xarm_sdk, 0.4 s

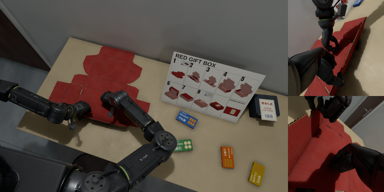R 465 -51 15, 0 0 -100, 33 94 0, 4, tips 12 31 104, 18 48 105, 3 48 105, -10 48 102, -24 50 92. L 370 23 66, -4 3 -100, -86 50 5, 7, tips 15 -13 92, 17 -27 66, 5 -37 62, -8 -34 55, -18 -33 50. Base. Camera 140 -334 1027, 38 9 -92, 24 -97 0
right.set_servo_cartesian([464.7, -50.7, 15.1, 179.8, 0.2, 160.5])
right.set_gripper_position(41)
right.move_thumb(12.4, 31.4, 104.4)
right.move_index(17.6, 48.0, 105.3)
right.move_middle(3.5, 47.9, 105.3)
right.move_ring(-10.3, 48.2, 102.2)
right.move_little(-23.6, 49.9, 91.8)
left.set_servo_cartesian([369.7, 23.4, 65.6, 177.0, 0.0, -120.3])
left.set_gripper_position(72)
left.move_thumb(15.0, -12.7, 91.6)
left.move_index(16.6, -27.3, 66.2)
left.move_middle(5.0, -36.8, 61.9)
left.move_ring(-8.5, -33.6, 55.0)
left.move_little(-17.8, -33.0, 49.9)
base.move(0.0, 0.0, 0.0)

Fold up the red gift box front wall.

right.set_servo_cartesian([463.8, -51.1, 6.7, 179.9, 0.0, 160.5])
right.set_gripper_position(57)
right.move_thumb(15.4, 29.2, 105.1)
right.move_index(17.6, 47.5, 105.2)
right.move_middle(3.5, 47.9, 105.4)
right.move_ring(-10.3, 48.4, 102.2)
right.move_little(-23.5, 50.6, 91.8)
left.set_servo_cartesian([399.2, 22.8, 63.0, 177.1, 0.1, -120.3])
left.set_gripper_position(40)
left.move_thumb(13.2, -15.7, 90.1)
left.move_index(16.7, -28.1, 66.9)
left.move_middle(5.0, -36.8, 61.8)
left.move_ring(-8.5, -33.6, 55.3)
left.move_little(-17.6, -33.0, 49.9)
base.move(0.1, 0.0, 0.0)
